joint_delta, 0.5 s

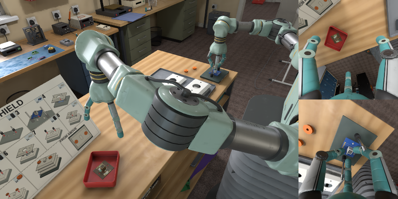R joints 93 68 -88 98 -127 116 1, 462 -433 64, 0 0 -100, -99 17 0, 28, tips 0 -18 146, 21 10 146, -21 12 146. L joints 121 37 -115 65 -105 118 -106, 579 327 221, 0 0 -100, 0 -100 0, 142, tips 0 82 147, 71 -41 147, -71 -41 147. Torso joints 306. Base. Camera 208 636 655, 45 -64 -62, -84 -54 -5

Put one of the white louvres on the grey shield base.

R599433477452498592354599t500445500i544527500m454527501 L499499500498500500499500 B500500500
